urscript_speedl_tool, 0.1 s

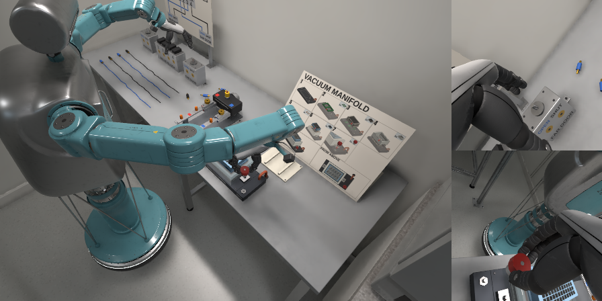R 55 680 493, 0 100 0, -100 0 2, 22, tips 15 28 124, 21 67 126, 5 65 125. L -223 623 1135, 0 100 0, -89 0 -45, 96, tips 15 12 123, 21 -106 124, 4 -106 125. Base. Camera 1636, -1 77 64, 100 1 0

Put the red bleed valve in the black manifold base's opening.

speedl(in_tool([0.000, 0.001, 0.109, 0.00, 0.00, 0.00]), a=5) # right
rq_move(235) # right
set_thumb([0.000, 0.000, 0.000]) # right
set_index([0.000, 0.000, 0.000]) # right
set_middle([0.000, 0.000, 0.000]) # right
speedl(in_tool([0.000, 0.000, 0.000, 0.00, 0.00, 0.00]), a=5) # left
rq_move(0) # left
set_thumb([0.000, 0.000, 0.000]) # left
set_index([0.000, 0.000, 0.000]) # left
set_middle([0.000, 0.000, 0.000]) # left
set_base([0.000, 0.000, 0.00])
